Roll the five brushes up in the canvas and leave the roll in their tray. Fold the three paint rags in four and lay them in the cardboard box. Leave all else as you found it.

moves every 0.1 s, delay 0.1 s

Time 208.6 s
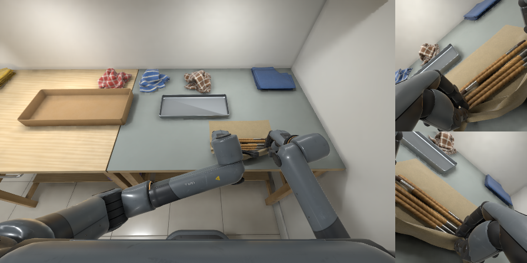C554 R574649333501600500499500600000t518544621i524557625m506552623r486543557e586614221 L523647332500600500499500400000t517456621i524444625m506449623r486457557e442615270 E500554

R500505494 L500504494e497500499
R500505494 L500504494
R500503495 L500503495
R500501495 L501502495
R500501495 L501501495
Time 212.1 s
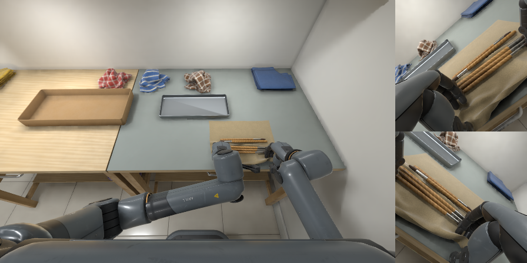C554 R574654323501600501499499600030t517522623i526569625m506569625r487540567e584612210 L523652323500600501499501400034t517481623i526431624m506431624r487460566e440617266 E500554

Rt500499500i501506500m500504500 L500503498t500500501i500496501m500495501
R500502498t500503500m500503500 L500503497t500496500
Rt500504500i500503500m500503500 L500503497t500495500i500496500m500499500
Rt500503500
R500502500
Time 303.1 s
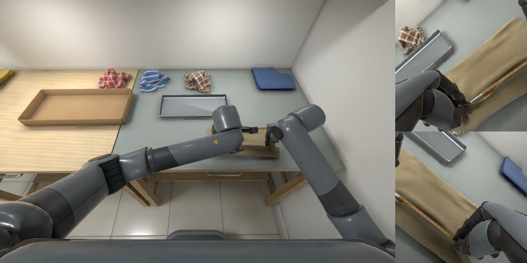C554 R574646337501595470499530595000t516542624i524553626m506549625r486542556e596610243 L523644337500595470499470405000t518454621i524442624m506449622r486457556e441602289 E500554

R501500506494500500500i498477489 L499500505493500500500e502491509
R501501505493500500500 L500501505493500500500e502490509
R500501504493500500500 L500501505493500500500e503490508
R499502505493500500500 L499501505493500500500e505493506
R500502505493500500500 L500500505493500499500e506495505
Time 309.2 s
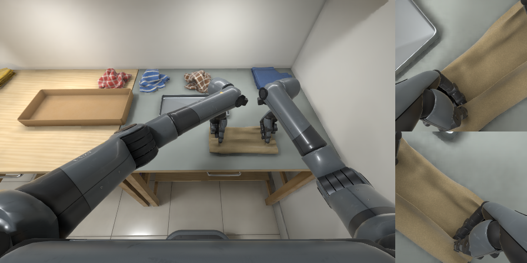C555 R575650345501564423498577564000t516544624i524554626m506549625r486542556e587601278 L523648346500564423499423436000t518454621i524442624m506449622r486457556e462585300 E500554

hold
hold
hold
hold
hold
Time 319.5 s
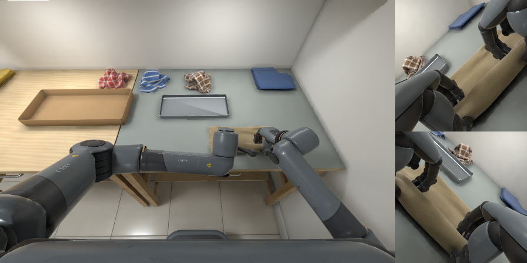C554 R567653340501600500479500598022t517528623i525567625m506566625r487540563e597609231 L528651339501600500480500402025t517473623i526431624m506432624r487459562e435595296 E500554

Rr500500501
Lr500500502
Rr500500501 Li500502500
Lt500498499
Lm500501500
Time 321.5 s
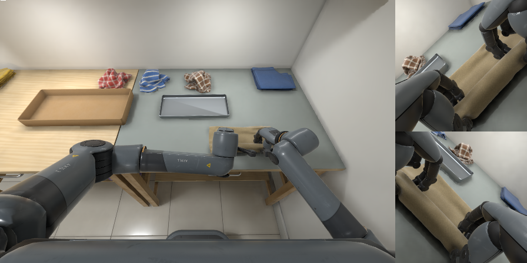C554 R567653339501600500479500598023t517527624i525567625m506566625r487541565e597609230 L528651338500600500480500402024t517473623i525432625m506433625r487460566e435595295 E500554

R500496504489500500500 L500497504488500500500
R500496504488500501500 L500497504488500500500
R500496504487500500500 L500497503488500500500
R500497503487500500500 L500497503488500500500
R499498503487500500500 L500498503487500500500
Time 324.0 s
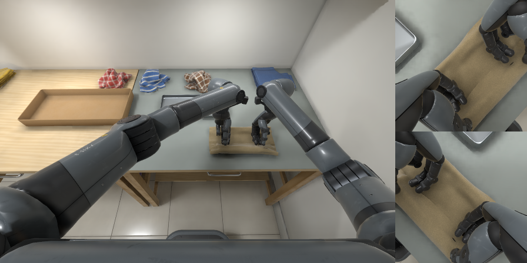C554 R567649342501558418479580556020t517529623i525566625m506564624r487541565e590597282 L528647344500558419480420443023t517473623i525432625m506436624r487460566e465580303 E500554

Rm500508501r500500501 Lm500491502
Rm500508501 Lm500490502
Rm500508501 Lm500490502
R501500501501500501500m500508501e505498498 L500499500501500500500m500489502
R501494502504500501500m500509502e510496496 L500494501503500500500m500488503
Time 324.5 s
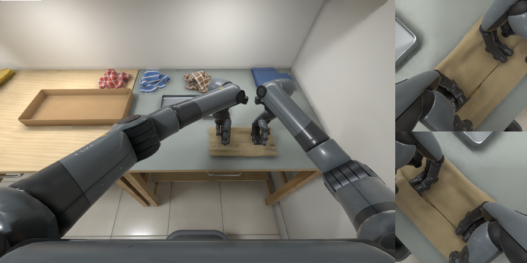C554 R567649342501558418480580556027t517524623i526570625m506566623r487540567e590597282 L528647344500558419480420443027t517476623i526430625m506434623r487460567e465580303 E500554

R501489503506500500500m500509502e512495495 L500490503505500500500m500489503
R500487504506500500500e512494496 L500487503506500500500
R500489496506500500500m500497500e516495491 L500489494506500500500m500504499
R500493484506500500500m500495499e520498480 L499494482506500500500m500507498
R500497476506500500500 L499497475506500500500
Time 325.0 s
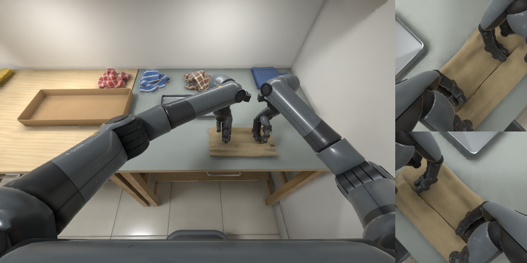C555 R567644342501565424479574563032t517524623i526570625m506575625r487540567e596594278 L528642343500565424480425436033t517476623i526430625m506423626r487460567e456581304 E500554

R499498473505501500500 L499498473505500500500m500503499
R499500477504501500500m500499500 L499500478504500500500m500502500
R500502485 L499502484
R500503490 L500504489
R500504491 L501504491
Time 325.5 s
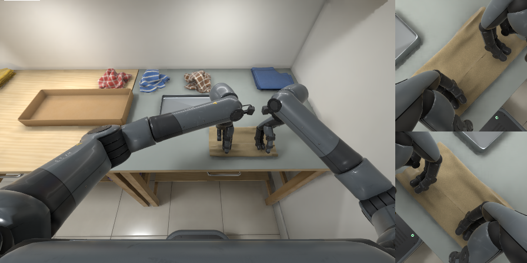C554 R567644332501571430480569570030t517524623i526570625m506570625r487540567e604596266 L527642332500571430480431430030t517476623i526430625m506430624r487460567e445588302 E500554

R500504493 L501504493
R501504496 L500503496
R500504499 L500503499
R500504500 L500504501
R500503500
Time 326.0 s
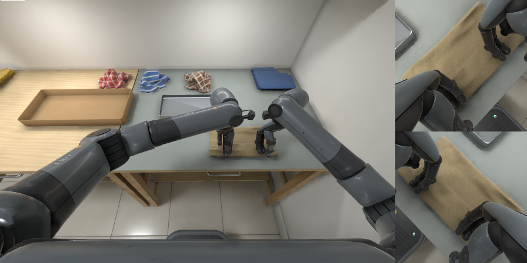C554 R567646329501571430480569570030t517524623i526570625m506570625r487540567e605597263 L528644329500571430480431430029t517476623i526430625m506430624r487460567e444589300 E500554

R500502500
R500501501 L500500501
R500501503 L500500503
R500501505 L500501505
R500500505 L500501506
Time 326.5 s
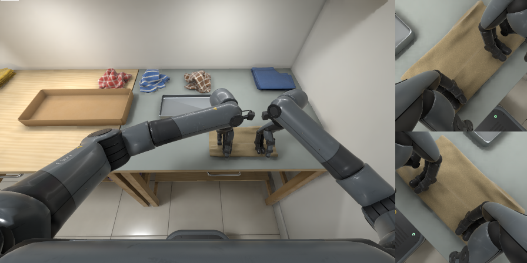C554 R567647329501571430480569570029t517524623i526570625m506569624r487540567e604597263 L528644330500571430480431430029t517476623i526430625m506430624r487460567e445589300 E500554

R500500505 L500500505m500499500
R500501505m500503501 L500500505
R500501505 L500501505
R500500505m500504501 L500501506m500498501
R501500505 L500501506m500497501
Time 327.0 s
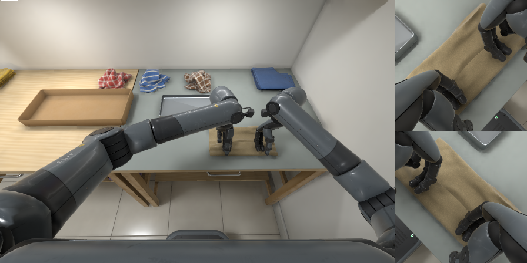C554 R567647332501571430480569570029t517524623i526570625m506568624r487540567e603597266 L528644332500571430480431430029t517476623i526430625m506432624r487460567e446588301 E500554

R501501505m500504501 L500501505m500496501
R501501505m500504501 L500501505
R500501505 L500501504
R500501505m500504501 L500502504m500496501
R500501506 L500502504t500501500m500495501
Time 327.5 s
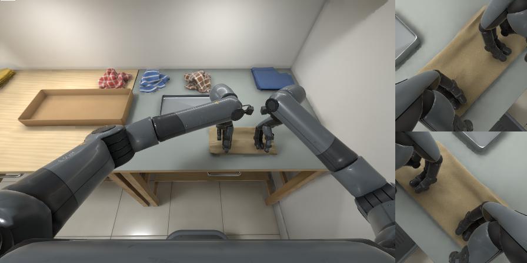C554 R567647335501571430480569570029t517524623i526570625m506569625r487540567e602596268 L528644335500571430480431430029t517476623i526430625m506431624r487460567e448587302 E500554

R500501506m500504501 L500502505
R499501505 L500502505
R499501504 L500502504
hold
hold
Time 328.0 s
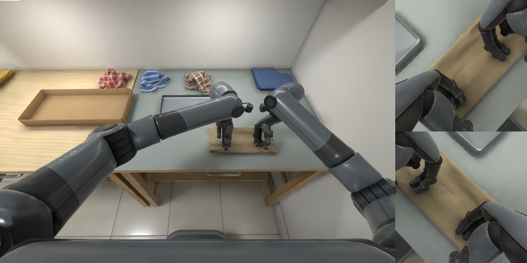C554 R567646337501571430480569570030t517524623i526570625m506570625r487540567e601596270 L528644338500571430480431430030t517477623i526430625m506431624r487460567e449586302 E500554

Lm500494501
Lm500494502
hold
Rm500502500
hold
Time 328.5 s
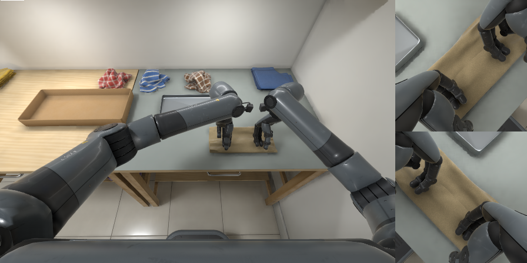C554 R567646338501571430480569570030t517524623i526570625m506571625r487540567e601596271 L528644338500572430480432430030t517477623i526430625m506430625r487460567e449586302 E500554

hold
hold
Lm500495501
hold
Rm500501501
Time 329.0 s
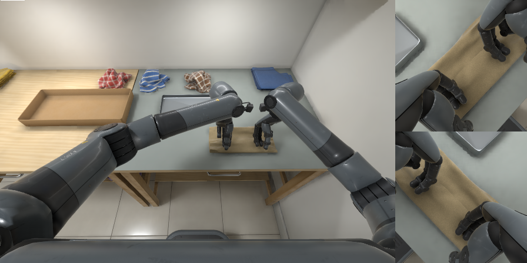C554 R567646338501571430480569570030t517524623i526570625m506571624r487540567e601596271 L528644338500572430480432430030t517477623i526430625m506430625r487460567e449586302 E500554

hold
hold
hold
hold
hold
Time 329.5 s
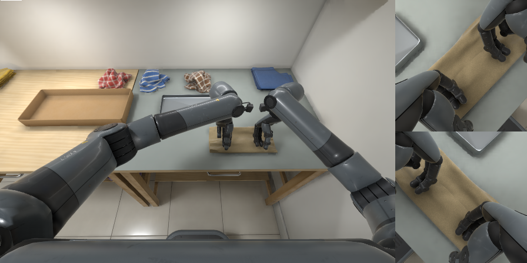C554 R567646337501571430480569570030t517524623i526570625m506570625r487540567e601596271 L528644338500572430480432430030t517477623i526430625m506430625r487460567e449586302 E500554

Rm500502500 Lm500495500
hold
R500500500t500499500i500501500 L499502499i500499500
R501497500501500500500m500503500 L499499499500500500500m500494501
R501495501502500500500t500498500i500502500m500503500 L499496500501500500500t500501500i500498500m500493501e495496503
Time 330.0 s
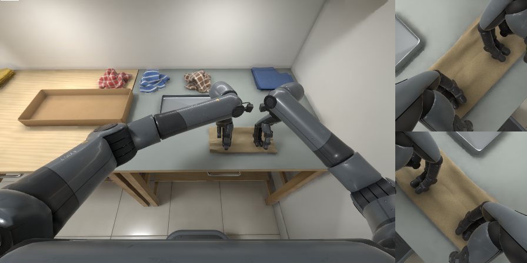C554 R567646337501571430480569570030t517524623i526570625m506570625r487540567e601596270 L528644338500572430480432430031t517477623i526430625m506430624r487460567e449586302 E500554

R500493501502500500500t500499500i500501500 L500493501502500500500i500499500m500495501
R500493501504500500500t500496500i500504500m500502500 L500493501504500500500t500505500i500496500m500494500
R500496501509500500500m500502500 L500497501509500500500m500499500
R500499501514500500500t500496500i500503500m500502500 L499500501514500500500t500505500i500496500
R500501500517500500500t500495500i500504500m500504500 L499501500516500500500t500505500i500495500m500500499
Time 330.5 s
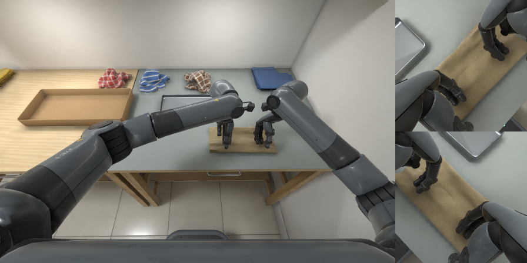C554 R567644338501577436480563575037t517520623i526574625m506574625r487540567e603596267 L528642338500577436480437425040t517480623i526426625m506421625r487460567e446585303 E500554

R500502499517500500500t500497500m500503500 L499501500517500500500
R500502499517500500500t500494500i501506500m500506500 L500502500517500500500t500506500i501494500m500496500
R500503500517500501500t500497500i500503500m500502500 L500502500516500500500t500503500i500497500
R500503500516500501500t500493500i501507500m500507500 L500502500516500500500t500506500i501494500m500494500
R500503499516500500500t500497500i500502500m500502500 L500502500517500500500t500503500i500498500m500497500
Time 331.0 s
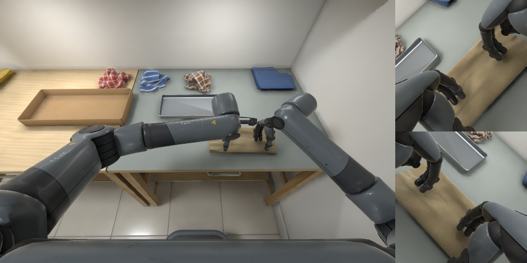C554 R567645339501593463480536591050t517514624i527580625m506580625r487540567e608598253 L528643339500593463480463409052t517487623i527419625m506419625r487460567e439588301 E500554

R500503499517500500500t500493500i501507500m500507500 L500503500517500500500t500507500i501493500m500493500
R500503499517500500500t500497500i500502500m500502500 L500503500516500500500t500503500i500498500m500498500
R500503499517500500500t500493500i501507500m500507500 L500503500516500500500t500507500i501493500m500493500
R500504500515500500500t500497500i500502500m500503500 L500503499515500499500t500502500i500498500m500498500
R500506500508500500500t500495500i500505500m500505500 L500505499t500505500i500496500m500496500e497502498
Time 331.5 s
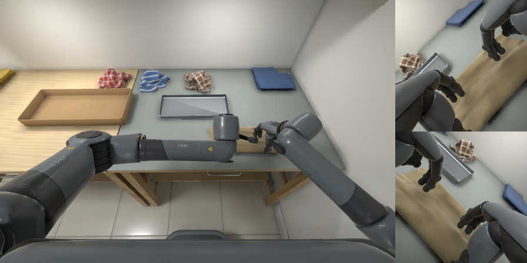C554 R567647341501600493479507598064t517506624i527587625m506587625r487540567e608600238 L528644340500600493480493402065t517494623i527413625m506412625r487460567e435590299 E500554

R499507500 L500507500502500500500t500503500
R500508500 L500507502
R501508500500500500500 L500508501
R500507499 L500507499
R499506499 L500507499t500499500
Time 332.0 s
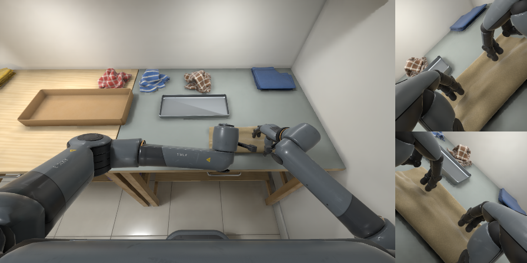C554 R567650341501600500479500598073t517502624i528592625m506592625r487540567e607601234 L528648340500600500480500402073t516498623i528409625m506409625r487460567e435591298 E500554

R499507500i500499500 L500507500
R499506500 L500506501
L500503500
R500501500t500501500
hold
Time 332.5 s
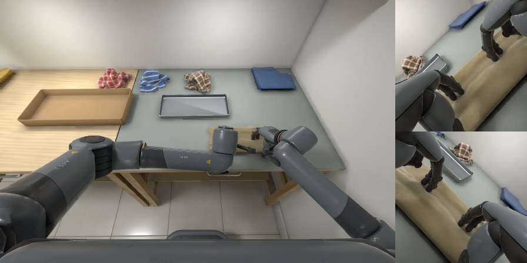C554 R567653341501600500479500598073t517502624i528591625m506592625r487540567e606602234 L528651340500600500480500402073t516498623i528409625m506408625r487460567e435593297 E500554

hold
hold
Rt500502500i500499500m500498500 L500501500t500498500i500502500m500502500
R500500499t500503500i500500499 L500501499t500495501
R500500498t500507501i500498500m500497500r500500498 L500500498t500497500m500502500
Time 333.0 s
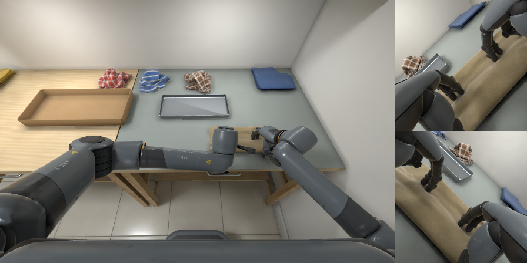C554 R567653341501600500479500598072t517503624i528591625m506591625r487540567e606602234 L528651340500600500480500402072t516497623i528409625m506409625r487460567e435593297 E500554

R500500498t500504500i500497500m500496500r500499500 L500499498t500498500
R500500498t500503500i499495500m500495500r500500501 L500500498t500495500i500503500m500503500r500500499
Rt500500499i500499500m500499500r500500501 L500500498t500497500i500505500m500505500r500499500
R500500498t500505500i500497500m500497500r500501498 L500500498t500496500m500505500
Rt500503500i500495500m500495500r500500499 L500500498t500496500i500505500m500505500r500500501
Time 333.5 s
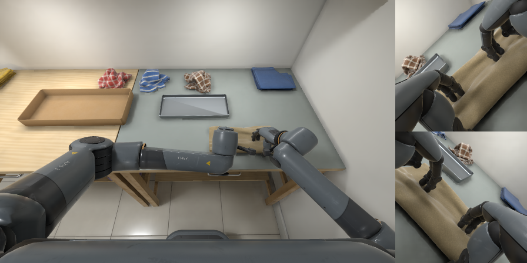C554 R567653340501600500479500598062t517508624i527587625m506587625r487540567e606602233 L528651339500600500480500402062t517491624i527413625m506413625r487460566e435593297 E500554

R500500498t500504500r500500501 L500500498t500501500i500501500m500501500
R501500498t500504500i500495500m500495500 L500500498t500497500i500502500m500502500r500500499
R501500498t500499500i500499500m500498500r500500501 L500500498t500499500i500502500m500502500r500500499
R500500498t500503500i500498500m500497499r500500499 L500500498t500496500i500505500m500505500r500501500
Rt500508499i500496500m500496499r500500497 Lt500496500m500505500r500500501
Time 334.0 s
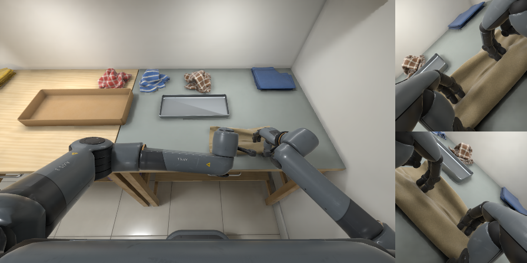C554 R567653339501600500479500598053t517513624i527582625m506582625r487540567e606602232 L528651338500600500480500402055t517488624i527417625m506418625r487460566e435593296 E500554

R500500500t501511499i500494500m500495499 L500500501t500496500i500505500m500505500
R500500501499500500500m500495499r500500497 L500500502t500496500m500504500
R500501502t500505500m500497500r500500497 L501500502499500500500i500500499m500505500
R500502502i499494499m500498500r500500497 L500500502i500502500m500502500
R500502502499500500500t500504499m500498500 Lt501493499i500504500m500503499r500500498
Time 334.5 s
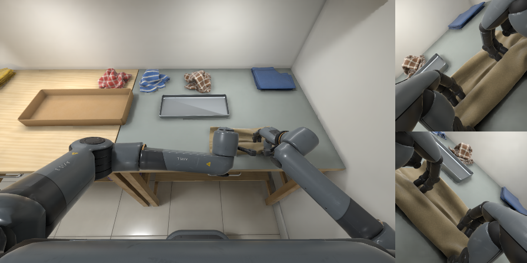C554 R567653340501600500479500598044t517518623i527580625m506577624r487540563e606602233 L528651339500600499480499402048t517487624i527420625m506425625r487460567e435593297 E500554

Rt500505500i500496500m500497500r500501498 L500500502499500500500t501492499i500506500m500503499r500500497
R500501503498500500500 L500500502498500500500t500492499i500506500m500504499r500500497
R500500504493500500500t500504500i500497500m500498500 L500499503494500500500t500492499i500505499m500505499r500500497
R500499505488500500500t500505499i500497500m500497500 L499499504488500500500i500505499r500500497e503493506
R500498505486500500500i500496500 L499499505485500500500t500497500i500503500m500502500r500500497
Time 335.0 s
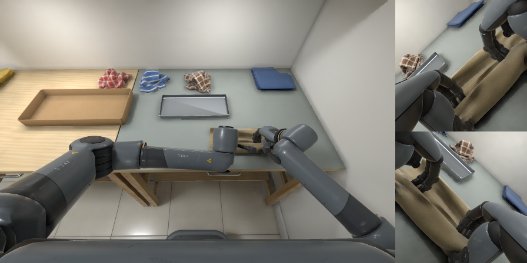C554 R567653341501600495480505598035t517522623i526574625m506574624r487541560e606602237 L528650340500600495481495402032t517477623i526426624m506430623r487460564e436593298 E500554

R500498505485500500500 L500498505485500500500i500503500m500502500
R500497504485500500500t500503500i500497500m500498500 L500498504485500500500t500499500i500503500r500499498
R500497504486500500500t500503500i500497500m500497500 L500497504487500500500t500498500i500503500m500502500
R500498505t500500501i500499500m500499501 L501497505t500499500i500501500m500500501r500500501
R500498507499499500500m500499500 L501498507t500504500i500498500m500496501r500501505
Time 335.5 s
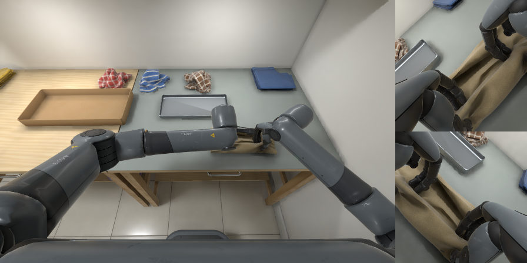C554 R567652341500595468480531593026t517527623i526570625m506570624r487541560e606600251 L528649341500595468481469407025t517474623i526430624m506433623r487459560e439589300 E500554

R500498507503499499500t500498500i500501500m500501500r500500501 L500498508502500500500t499507501i500496501m500493501r500500506
R500498507504500499500t500497500i500502500m500502500r500499504 L500498508503500500500t500505501m500495501r500500505
R500499508503501500500t500492500i501506500m500506500r500500506 L500499507503500500500t500506500i500496500m500495500
R500499508503500501500t500495500i500503500m500503500r500499505 L500499507504500500500t500502500i500498500m500498500
R500499507505500500500t500494500i500505500m500505500 L500499507505500500500t500504500i500497500m500496500
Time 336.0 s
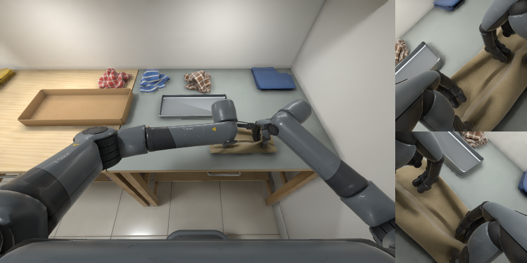C554 R567651345501596470479529593032t517523623i526572625m506572624r487541564e606600254 L528649345500595470480470406037t517480623i526427625m506427625r487459566e440588301 E500554

R500499505506500500500i500502500m500502500 L499499506506500500500t500502500m500498500
R499499504506500500500t500496500i500504500m500504500 L499499504506500500500t500503500i500497500m500497500
R499498505507500500500 L500499504506500500500
R500499505507500500500t500497500i500503500m500503500 L500499505507500500500t500502500i500498500m500498500
R500499504506500500500 L499499505506500500500
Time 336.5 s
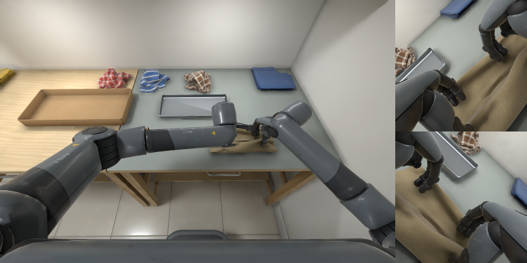C554 R567651349501598480479519596045t517516623i526577625m506578624r487540566e605600252 L528648348500598480480480404045t517484623i526423625m506423625r487459567e440588301 E500554

R500499502 L499500502504500500500t500501500i500499500m500499500
hold
R500500501501500500500
hold
hold
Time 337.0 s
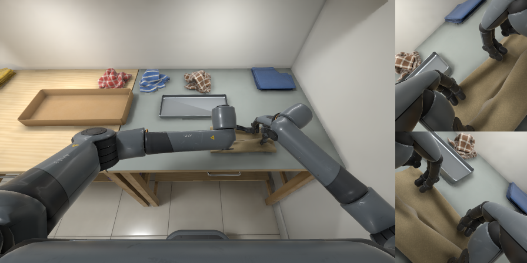C554 R567650351501599486479514597048t517514623i526579625m506579624r487540566e605601251 L528648350500599486480486403047t517485623i526421625m506421625r487459567e439589300 E500554

hold
hold
hold
R500496499499500500500t500501500i500499500m500498500 L500497499499500500500t500499500i500501500
R500493499498500500500t500505500i500498500 L500493498498500500500t500498500i500502500m500502500e498495503
R500491499498500500500t500509500i500496500m500497500r500501498 L500491498498500500500t500496500e498494504
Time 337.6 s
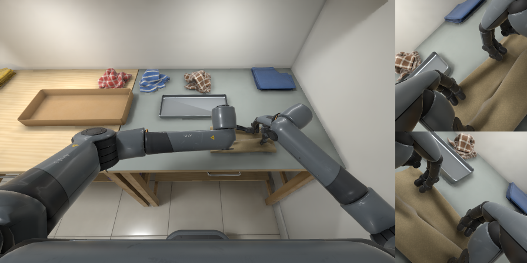C554 R567650350501599486479514597048t517514623i526579625m506579624r487540566e605601251 L528648350500599485480486403047t517485623i526422625m506421625r487459567e439589300 E500554

R500491497497500500500r500500497 L500492497497500500500t500498500i500502500m500502500
R501493493492500500500t500500501r500500501 L500493494492500500500t500498500i500502500
R501494489487500500500t500499500i500499500m500499500 L500495490487500500500t500494499i500504499m500503499r500500498
R500495488485500500500t500504499i500496499m500497499r500500501 L500495488485500500500t500501500i500501500m500501500r500501500
R500495488484500500500t500501500i500497500m500496500r500500501 L501495488484500500500t500497500i500502500m500502500r500500499
